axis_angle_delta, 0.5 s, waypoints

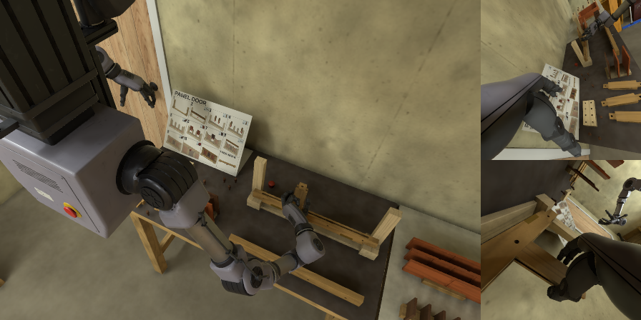R 470 -442 163, 100 2 -1, -2 100 -2, 54, tips 15 12 125, 24 81 126, 5 81 126, -11 40 66, -27 38 59. L 440 260 374, 0 1 -100, -50 87 1, 96, tips 15 12 123, 26 -105 124, 5 -106 125, -16 -106 122, -40 -102 103. Base. Camera -253 -530 1141, 60 29 -74, 46 -89 2

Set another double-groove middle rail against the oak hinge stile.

right position: -5.1 0.6 3.0; rotation: 0.13 -0.88 0.46 9.1; gripper: 5.4; thumb: 0.0 0.0 0.0; index: 0.0 0.0 0.0; middle: 0.0 0.0 0.0; ring: 0.0 0.0 0.0; little: 0.0 0.0 0.0
left position: 0.0 0.0 0.0
base: 0.0 0.0 0.0
